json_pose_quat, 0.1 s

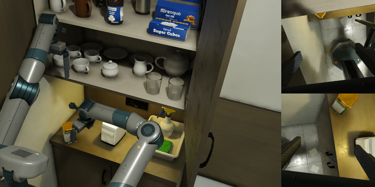R 598 90 264, 25 31 -92, 94 -28 17, 128. L 623 239 583, 0 0 -100, 0 -100 0, 128. Camera -364 -516 1313, 78 24 -57, 34 -94 7
{"right": {"position": [0.598, 0.090, 0.264], "rotation": [0.047, -0.776, -0.596, -0.200], "gripper": 0.128}, "left": {"position": [0.623, 0.239, 0.583], "rotation": [0.001, -1.000, 0.000, 0.000], "gripper": 0.128}}

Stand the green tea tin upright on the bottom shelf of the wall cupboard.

{"right": {"position": [0.631, 0.139, 0.217], "rotation": [0.076, -0.821, -0.508, -0.249]}, "left": {"position": [0.623, 0.240, 0.583], "rotation": [0.001, -1.000, 0.000, -0.001]}}
